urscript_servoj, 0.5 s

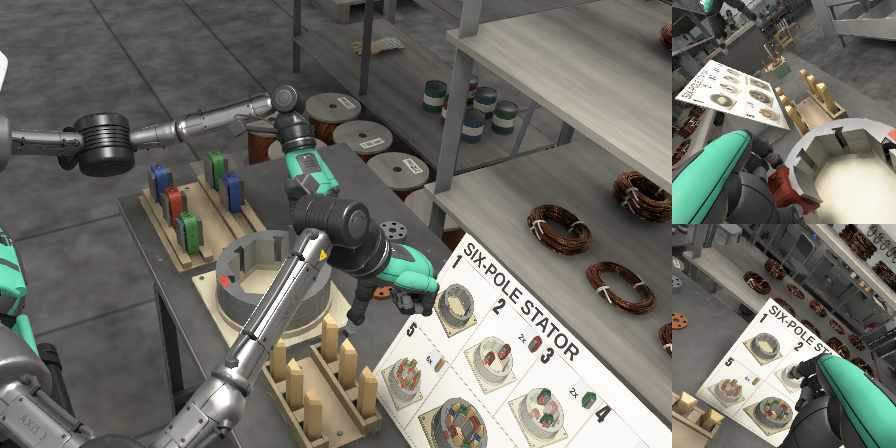R joints 94 74 -65 106 76 -79 31, 535 -338 1075, 0 0 -100, 100 0 0, 72, tips 15 -12 123, 15 106 124, 6 44 75, -10 40 66, -21 39 59. L joints 71 11 -39 59 82 -90 -56, 583 9 941, -8 -12 -99, 1 99 -12, 20, tips 14 -23 124, 16 -71 125, 6 -45 62, -10 -42 56, -22 -42 51. Torso joints 230. Camera 132 -879 1742, 39 68 -62, 88 -47 4
servoj([1.6463, 1.2920, -1.1381, 1.8532, 1.3227, -1.3782, 0.5390]) # right
rq_move(64) # right
set_thumb([0.015, -0.012, 0.123]) # right
set_index([0.015, 0.106, 0.124]) # right
set_middle([0.006, 0.044, 0.075]) # right
set_ring([-0.010, 0.040, 0.066]) # right
set_little([-0.021, 0.039, 0.059]) # right
servoj([1.2436, 0.1967, -0.6734, 1.0240, 1.4311, -1.5645, -0.9783]) # left
rq_move(201) # left
set_thumb([0.014, -0.023, 0.124]) # left
set_index([0.016, -0.071, 0.125]) # left
set_middle([0.006, -0.045, 0.062]) # left
set_ring([-0.010, -0.042, 0.056]) # left
set_little([-0.022, -0.042, 0.051]) # left
set_torso([0.230])

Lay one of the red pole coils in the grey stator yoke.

servoj([1.6465, 1.2944, -1.1375, 1.8569, 1.3232, -1.3784, 0.5403]) # right
rq_move(65) # right
set_index([0.016, 0.106, 0.124]) # right
set_middle([0.006, 0.043, 0.075]) # right
servoj([1.2571, 0.1901, -0.7415, 1.0908, 1.3421, -1.5565, -0.9123]) # left
rq_move(242) # left
set_thumb([0.018, -0.047, 0.117]) # left
set_index([0.018, -0.048, 0.118]) # left
set_ring([-0.010, -0.043, 0.056]) # left
